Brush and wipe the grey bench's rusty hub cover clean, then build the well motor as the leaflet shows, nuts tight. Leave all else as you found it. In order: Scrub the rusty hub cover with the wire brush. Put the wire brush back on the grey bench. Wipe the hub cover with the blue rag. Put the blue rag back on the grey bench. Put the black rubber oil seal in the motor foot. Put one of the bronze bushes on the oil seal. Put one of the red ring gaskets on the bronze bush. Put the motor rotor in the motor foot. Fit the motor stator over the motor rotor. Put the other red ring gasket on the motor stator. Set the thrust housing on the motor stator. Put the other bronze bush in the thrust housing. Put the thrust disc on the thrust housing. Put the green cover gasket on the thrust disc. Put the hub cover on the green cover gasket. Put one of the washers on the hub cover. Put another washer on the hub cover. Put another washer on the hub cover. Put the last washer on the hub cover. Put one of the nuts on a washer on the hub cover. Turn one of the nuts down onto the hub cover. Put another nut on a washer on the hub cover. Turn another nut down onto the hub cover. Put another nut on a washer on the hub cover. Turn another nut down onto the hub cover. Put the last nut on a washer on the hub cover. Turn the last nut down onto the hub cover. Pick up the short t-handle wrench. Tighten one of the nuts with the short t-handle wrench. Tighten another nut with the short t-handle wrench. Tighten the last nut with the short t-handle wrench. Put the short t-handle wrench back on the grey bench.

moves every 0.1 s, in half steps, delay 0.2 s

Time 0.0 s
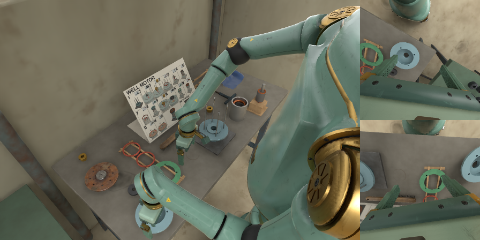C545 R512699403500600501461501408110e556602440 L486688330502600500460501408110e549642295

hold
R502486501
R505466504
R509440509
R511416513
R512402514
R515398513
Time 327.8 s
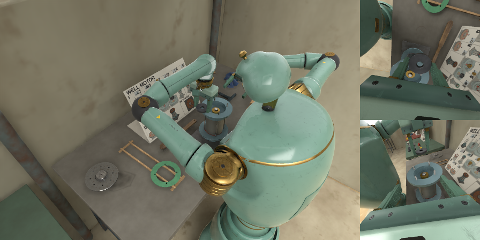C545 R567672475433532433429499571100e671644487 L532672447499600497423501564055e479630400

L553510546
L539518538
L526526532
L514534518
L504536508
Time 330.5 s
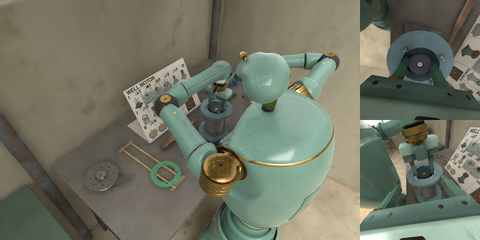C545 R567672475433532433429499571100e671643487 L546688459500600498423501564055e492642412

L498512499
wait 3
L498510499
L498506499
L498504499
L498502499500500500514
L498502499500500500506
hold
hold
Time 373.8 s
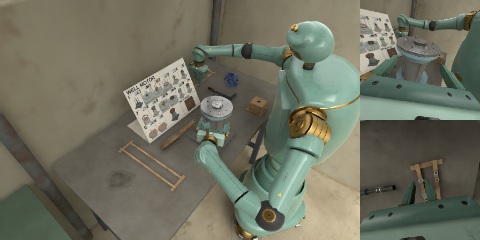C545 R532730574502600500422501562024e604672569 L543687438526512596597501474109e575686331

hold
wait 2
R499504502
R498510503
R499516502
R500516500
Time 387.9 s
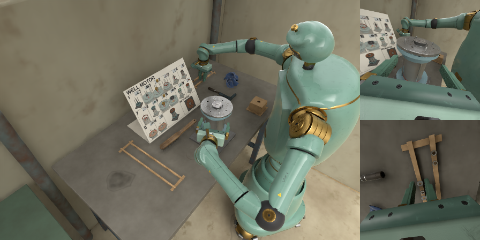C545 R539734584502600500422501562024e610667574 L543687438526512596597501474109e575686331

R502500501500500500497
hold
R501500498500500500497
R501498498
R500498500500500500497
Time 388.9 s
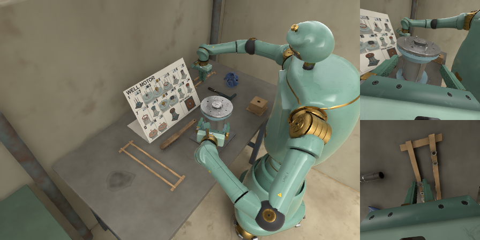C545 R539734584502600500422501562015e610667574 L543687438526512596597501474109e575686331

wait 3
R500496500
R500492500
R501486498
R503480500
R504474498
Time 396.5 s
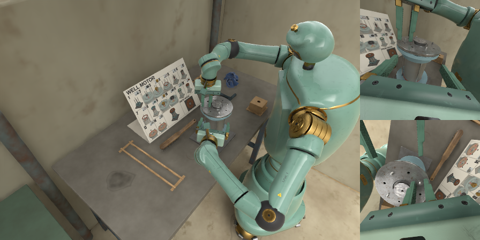C545 R534678456501600501400501507020e566642520 L543687438526512596597501474109e575686331

R519478569500504500504
R526484590500506500500
R529490600501508498500
R529498600501508498500e540508588
R529506600501508498500e545516585
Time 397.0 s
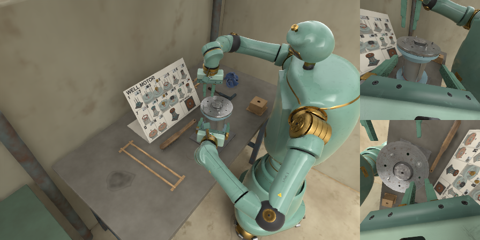C545 R538672472501600501400500510024e571639537 L543687438526512596597501474109e575686331

R527516599501512498500
R527524599501514498500
R527530599501514498500
R527532599500512500500
R528530597500512500500
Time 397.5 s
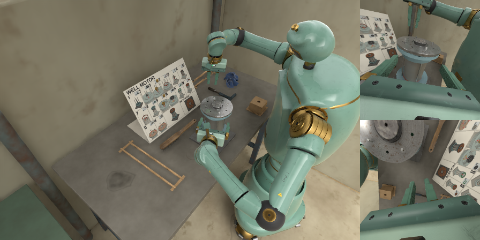C545 R544676497501600501402501520024e585644558 L543687438525512596597501474109e575686331

R529530596501514498500e569522558
R528530594501514498500e571522552
R525530595501514498500
R525530598501514498500
R525530598502514501500
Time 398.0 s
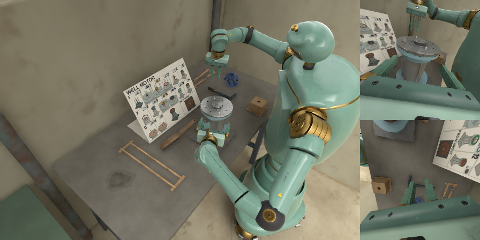C545 R551684522501600500405501531024e604649574 L543687438526512596597501474109e575686331

R527532596502514501500
R527530596500512500500
R527530596501512498500
R527530596501514498500
R519532593502514501500
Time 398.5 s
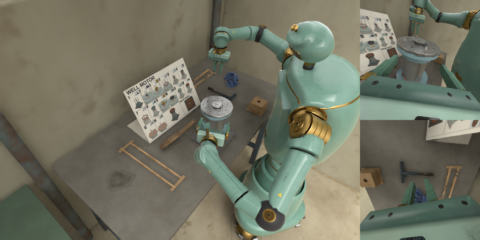C545 R558692548501600500409501542024e624651581 L543687438526512596597501474109e575686331

R510536589502514501500
R492546583502512501500
R478558578500512500500
R469564574500512500500
R465566571502512501500
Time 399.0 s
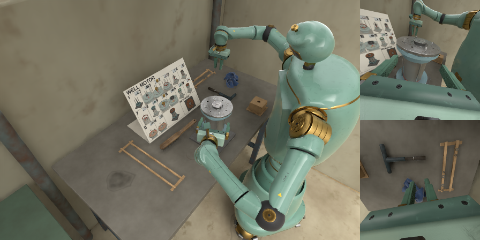C545 R559703571501600500415501553024e631653582 L543687438525512596597501474109e575686331

R467566570502512501500
R467564565502512501500
R468558551502508501500
R472552534502504501500
R479544519
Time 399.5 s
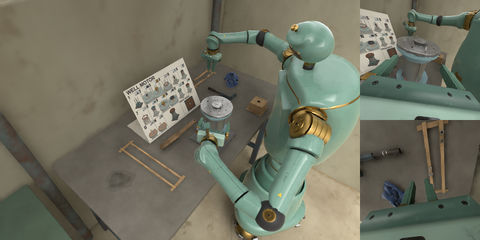C545 R551720590502600499421502562024e622660580 L543687438525512596597501474109e575686331

R486536509
R492526501
R498516499502500501500
R500508497
hold
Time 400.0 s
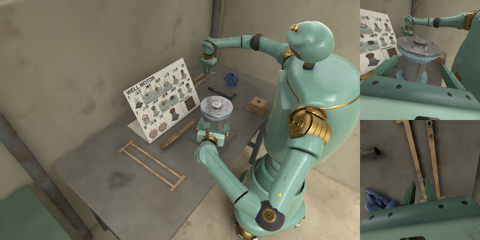C545 R547730594502600500422502563024e617664578 L543687438526512596597501474109e575686331

R498500499
hold
hold
hold
R499506502
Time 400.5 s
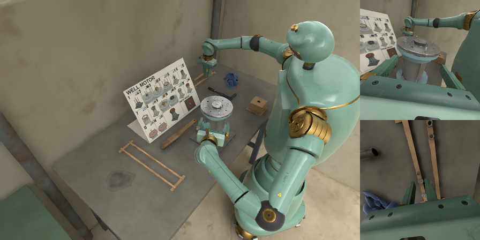C545 R547730594501600500422501562024e617664577 L543687438526512596597501474109e575686331

R498512503
R499514502
R502512501
R500510500
R500508500
hold
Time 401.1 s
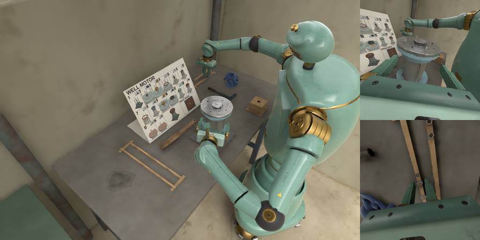C545 R547733594502600500422501562024e616665577 L543687438526512596597501474109e575686331

R501502498
R501500498500500500497
hold
R500500500500500500497
hold
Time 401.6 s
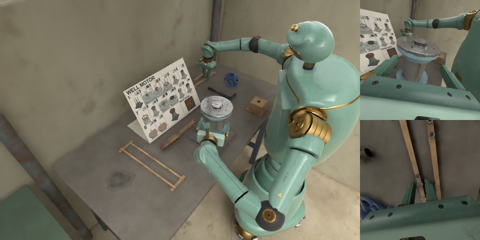C545 R547734594502600500422501562021e616666577 L543687438526512596597501474109e575686331

R500498500500500500497
hold
R502498501500500500497
hold
hold
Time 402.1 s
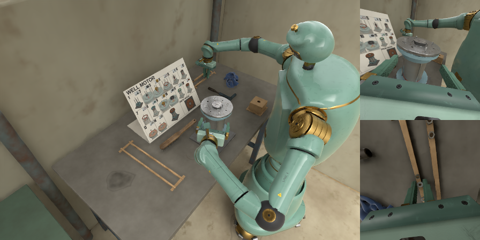C545 R547734594502600500422501563015e616666577 L543687438526512596597501474109e575686331

R501500498
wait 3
R500496500
R500492500
R500484500
R503478500
R504474498
R508468493
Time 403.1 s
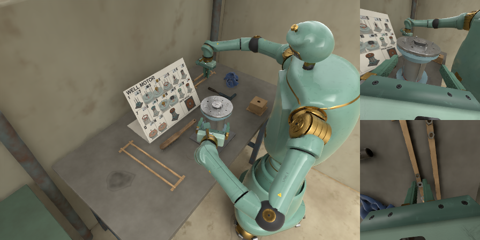C545 R547732594502600500422501563015e616664577 L543687438526512596597501474109e575686331

R516454482
R522440469500498500500
R531432454
R538428441500498500500
R541428433498496499500
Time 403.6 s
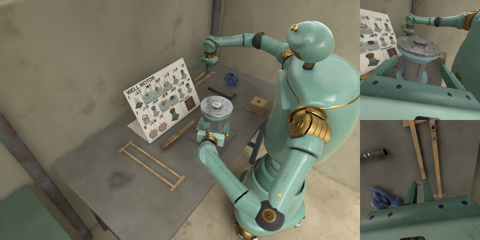C545 R550721589501600501421501562015e624659580 L543687438526512596597501474109e575686331

R541428431498496499500
R539430432498496499500
R536434430498496499500
R524442423498496499500
R511452414498496499500
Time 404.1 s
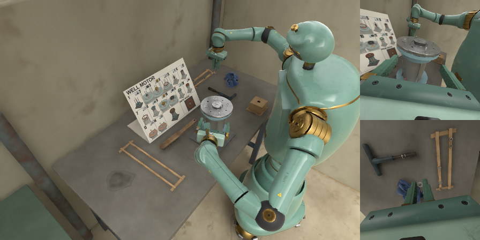C545 R560703572501600501420500560015e634652583 L543687438526512596597501474109e575686331

R499464406498496499500
R494470399498496499500
R493472398498494499500
R491472397498494499500
R491472397498494499500
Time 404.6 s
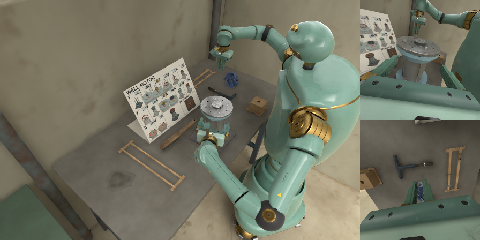C545 R562692549501600501418500557015e625651581 L543687438526512596597501474109e575686331

R491472400
R491472400500496500500
R490472399500494500500
R490472399498494499500
R490472399498496499500e417498447
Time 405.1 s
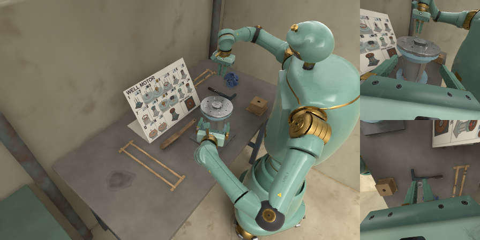C545 R559685523501600501415500553015e605650574 L543687438526512596597501474109e575686331

R490472399497496500500
R491474400499494502500
R491474400500494500500e431474432
R491474400500496500500e435470426
R490472399499496502500e440474419
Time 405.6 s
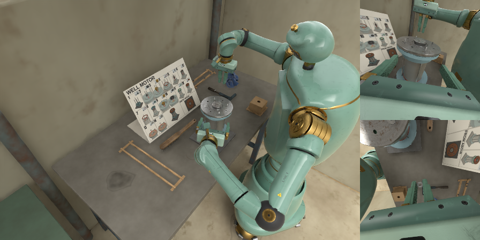C545 R556678496501600501413501549015e584646558 L543687438526512596597501474109e575686331

R491472400497494500500e445480416
R489478403e452486416
R484488409499496502500e460490419
R481498417499496502500e468494422
R480504421e474500427
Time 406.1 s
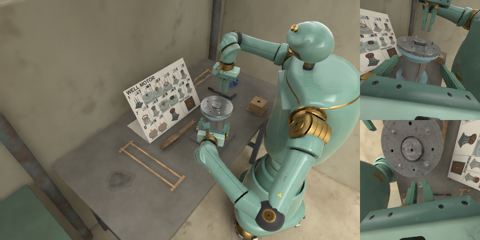C545 R554672470502600501411501545015e570640536 L543687438526512596597501474109e575686331

R478504422e479500427
R478506425499498502500e485500429
R482510440e488504442
R486514455
R490518473
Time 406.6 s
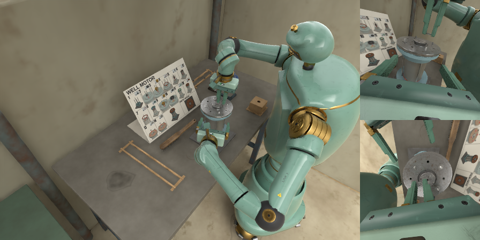C545 R548673450502600501410501544015e565640517 L543687438526512596597501474109e575686331

R496514485
R500512493
R500510497
R500508500
hold
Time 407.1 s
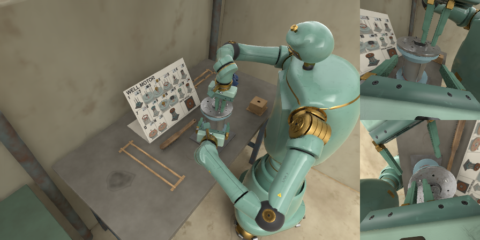C545 R547677444501600501410501543015e564642513 L543687438526512596597501474109e575686331

R502500501
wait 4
R502500501
hold
hold
hold
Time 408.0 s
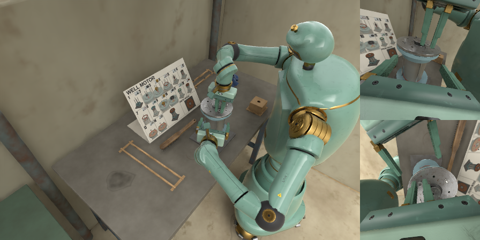C545 R547678445501600501410501543015e564643514 L543687438526512596597501474109e575686331

R500500503
R500502503
R500504503
R502504501
R500504500
R500504500
R502506501
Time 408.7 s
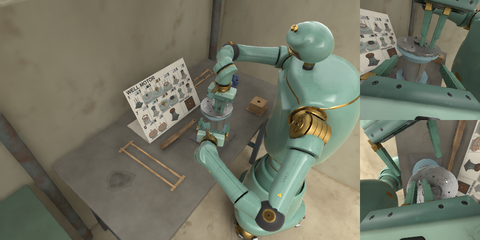C545 R547679445501600501410501543015e564644514 L543687438526512596597501474109e575686331

R503506500
R502506501
R500506500
R500504500
hold
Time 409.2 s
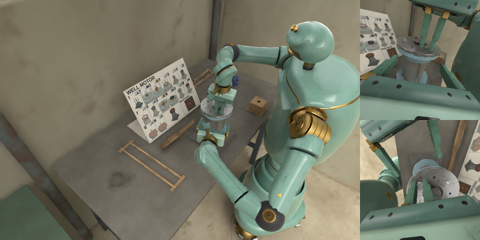C545 R547680445501600501410501543015e564645514 L543687438526512596597501474109e575686331

hold
R502500501
hold
hold
R500500500500500500505
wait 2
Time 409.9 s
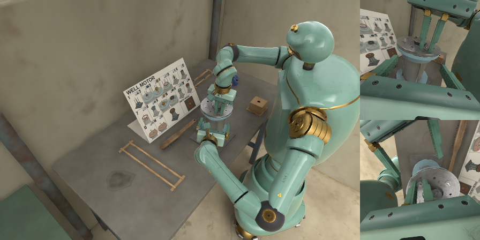C545 R547681445501600501410501543017e564645514 L543687438526512596597501474109e575686331

R502498501
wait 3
R500490500
R502480501
R502468504
R505462514
